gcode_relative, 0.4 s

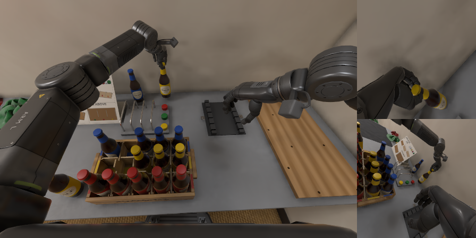R 349 -179 1101, 2 3 -100, 71 70 4, 43, tips 15 18 125, 21 76 125, 3 76 125, -13 76 121, -27 79 109. L 724 80 1042, 9 -2 -100, -98 20 -9, 19, tips 16 -32 124, 21 -66 125, 4 -66 125, -13 -61 122, -28 -63 109. Base. Head 0 52. Camera 74 -2 1435, 61 0 -79, 0 -100 0

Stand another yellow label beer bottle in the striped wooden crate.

T1 G91 G1 X0.0 Y0.0 Z0.0 A0.0 B0.0 C0.0 S42.8
T2 G91 G1 X-3.4 Y0.3 Z50.2 A0.0 B0.0 C0.0 S4.4
T2 M100 (thumb) 0.0 -1.0 -0.5
T2 M100 (middle) 0.8 1.4 -0.8
